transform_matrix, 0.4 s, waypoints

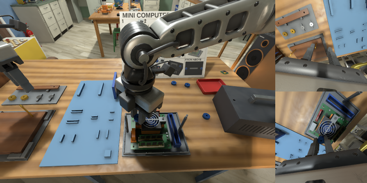R 311 -28 80, 0 0 -100, -77 -64 0, 21. L 409 300 147, 0 0 -100, -57 -82 0, 44. Base. Head -6 45. Camera 121 -8 370, 71 -7 -70, -10 -100 0
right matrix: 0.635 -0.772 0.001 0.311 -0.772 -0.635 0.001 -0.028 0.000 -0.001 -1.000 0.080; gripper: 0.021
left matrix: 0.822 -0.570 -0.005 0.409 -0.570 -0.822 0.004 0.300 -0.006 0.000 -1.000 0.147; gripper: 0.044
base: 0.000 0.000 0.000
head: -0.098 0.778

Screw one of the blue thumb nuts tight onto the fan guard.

right matrix: 0.638 -0.770 0.001 0.311 -0.770 -0.638 0.001 -0.028 0.000 -0.001 -1.000 0.080; gripper: 0.036
left matrix: 0.820 -0.572 -0.005 0.409 -0.572 -0.820 0.000 0.299 -0.004 0.003 -1.000 0.147
head: -0.102 0.778
